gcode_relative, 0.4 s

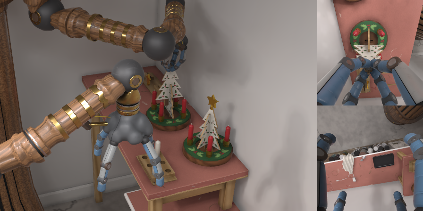R 677 -41 343, 0 0 -100, 0 100 0, 195, tips 0 -110 179, 109 0 179, 0 109 179, -109 0 179. L 341 685 269, -4 1 -100, 15 -99 -1, 5, tips 0 12 178, 11 1 177, -2 -12 178, -12 -2 178. Base. Camera 1312 -848 1147, -48 72 -51, 82 57 3

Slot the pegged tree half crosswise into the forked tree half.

T2 G91 G1 X0.2 Y-0.4 Z-10.0 A0.0 B0.0 C0.0 S0.0
